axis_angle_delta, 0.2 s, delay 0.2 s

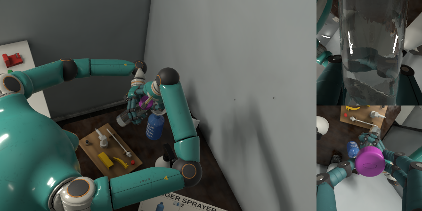R 469 -31 1077, -1 32 -95, -34 89 31, 41, tips 0 -29 145, 12 29 146, -12 28 146. L 461 -4 916, -58 -77 -28, 74 -34 -58, 0, tips 0 4 141, 12 0 143, -12 1 143. Base. Camera -138 -643 2300, 42 39 -82, 78 -62 11

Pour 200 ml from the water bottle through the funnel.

right position: 0.0 0.0 0.0; gripper: 2.6; thumb: 0.0 3.1 -1.3; index: 0.0 -2.5 -0.8; middle: 0.0 -2.4 -0.8
left position: 0.6 0.7 -1.6; rotation: 0.22 0.95 0.22 22.0; thumb: 0.0 -1.9 -1.2; index: 0.0 1.4 -0.8; middle: 0.0 1.3 -0.7
base: 0.0 0.0 0.0
